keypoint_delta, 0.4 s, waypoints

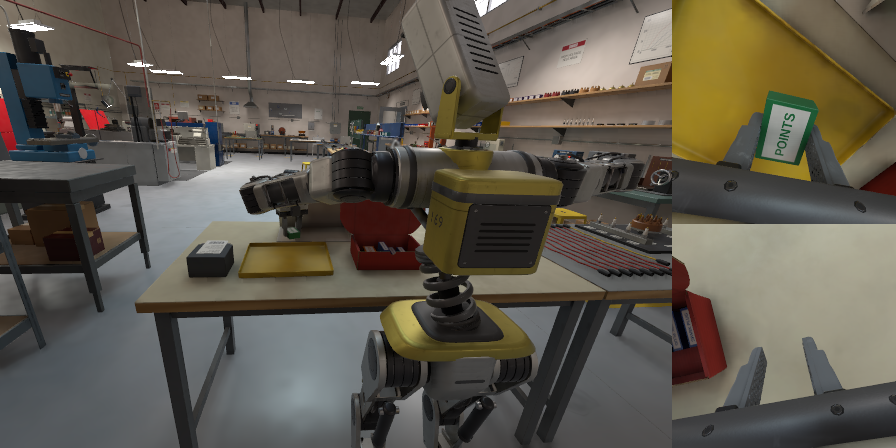R 509 283 984, -3 94 34, 100 0 9, 39. L -153 387 1015, 0 100 0, 87 0 50, 43. Base. Camera 485, 1 32 95, 100 -5 0

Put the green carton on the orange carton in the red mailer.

R500500500 L648488498500500477501500522 B500500500
